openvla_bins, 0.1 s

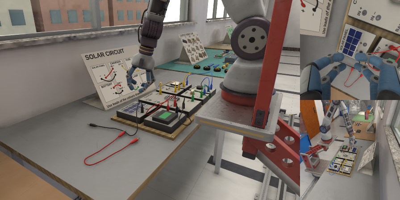R -54 -56 944, -24 90 37, 95 30 -10, 22, tips 18 -20 130, 18 18 128, -18 18 146, -18 -18 146. Base. Camera 451, -1 -93 -37

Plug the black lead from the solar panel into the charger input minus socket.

123 127 127 139 119 127 45 128 128 128 128 128 128 128 128 128 128 128 128 128 128 128
